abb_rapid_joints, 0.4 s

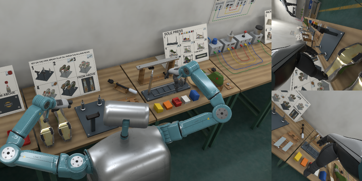R joints 54 126 -11 114 122 -72 13, 367 -433 310, 0 0 -100, 100 0 0, 96, tips 15 -12 123, 21 106 124, 4 106 125. L joints 108 63 -74 114 -76 62 133, 524 199 190, 50 0 -87, 0 100 0, 79, tips 15 -1 126, 21 -94 126, 4 -98 125. Torso joints 206. Base. Camera -572 400 1433, 60 -38 -70, -45 -89 9
T_ROB_R: MoveAbsJ [54.0,126.3,-11.1,113.8,122.3,-71.8,13.5], vmax, fine, tool0;
T_ROB_R: g_MoveTo 96.0;
T_ROB_R: Set_thumb [15.0,-11.9,123.1];
T_ROB_R: Set_index [21.2,105.6,124.3];
T_ROB_R: Set_middle [4.0,106.2,125.3];
T_ROB_L: MoveAbsJ [108.3,63.0,-74.3,113.9,-76.1,61.5,132.7], vmax, fine, tool0;
T_ROB_L: g_MoveTo 79.3;
T_ROB_L: Set_thumb [15.3,-1.4,125.7];
T_ROB_L: Set_index [21.0,-93.8,126.1];
T_ROB_L: Set_middle [4.2,-97.7,125.2];
Set_torso [205.8];
Set_base [0.0,0.0,0.0];

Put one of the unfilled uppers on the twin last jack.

T_ROB_L: MoveAbsJ [101.7,64.4,-76.6,115.7,-82.9,53.3,130.0], vmax, fine, tool0;
T_ROB_L: g_MoveTo 85.1;
T_ROB_L: Set_thumb [15.4,3.3,124.5];
T_ROB_L: Set_index [21.0,-96.5,125.1];
T_ROB_L: Set_middle [4.2,-96.7,125.2];
